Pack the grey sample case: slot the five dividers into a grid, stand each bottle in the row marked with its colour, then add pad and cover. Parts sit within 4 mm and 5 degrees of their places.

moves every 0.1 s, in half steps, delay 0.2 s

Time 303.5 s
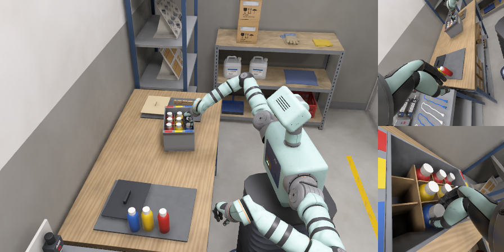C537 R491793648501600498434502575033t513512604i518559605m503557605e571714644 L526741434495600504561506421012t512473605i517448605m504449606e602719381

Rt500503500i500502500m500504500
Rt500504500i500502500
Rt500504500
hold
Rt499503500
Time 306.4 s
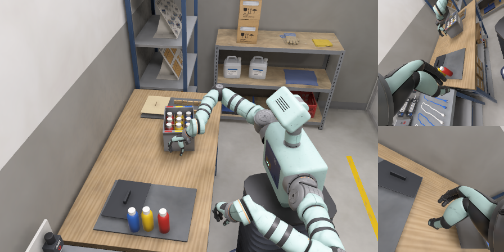C537 R476772556490598483412499548044t512511604i518568605m503568605e530723621 L526741434495600503561506421012t512473605i517448605m504449606e602719381

R485498391494488506500
R485498391494488506500
R486498393494488506500
R486496393494488506500
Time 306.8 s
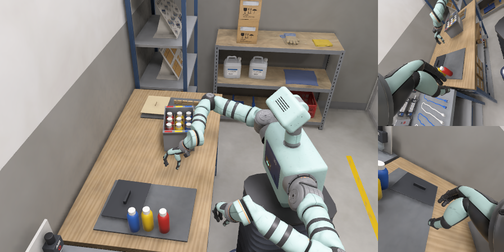C537 R472772531488597478408498540044t512511604i518568605m503568605e518727604 L526741434495600503561506421012t512473605i517448605m504449606e602719381

R486496393494488506500
R485496391494488506500
R483496392494488506500
R485506398494488506500
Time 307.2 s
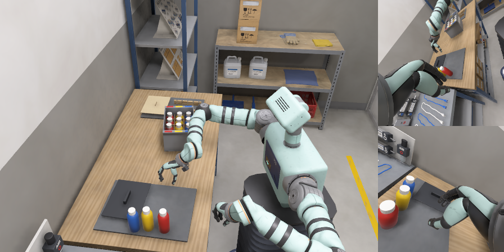C537 R468772503487595473405496531044t512511604i518568605m503568605e512730584 L526741434495600503561506421012t512473605i517448605m504449606e602719381

R486524406494488506500e499524421
R488538428494490506500
R493544464
R498536492
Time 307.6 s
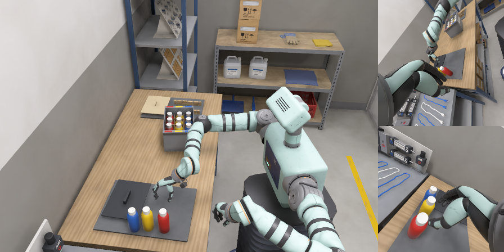C537 R465777485486594470403494524044t512511604i518568605m503568605e511735567 L526741434495600504561506421012t512473605i517448605m504449606e602719381

R501518502
R501502504
hold
hold
